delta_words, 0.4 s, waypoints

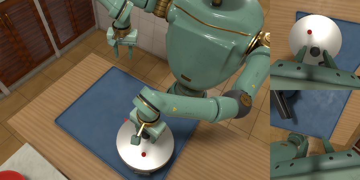R -45 587 616, 0 100 0, -99 0 12, 46. L 42 660 292, 1 100 1, -77 0 63, 56. Base. Camera 846, 0 80 59, 100 0 0

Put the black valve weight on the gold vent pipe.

R right 0 cw 1 L right 12 up 42 away 6 tipaway 0 B500500500
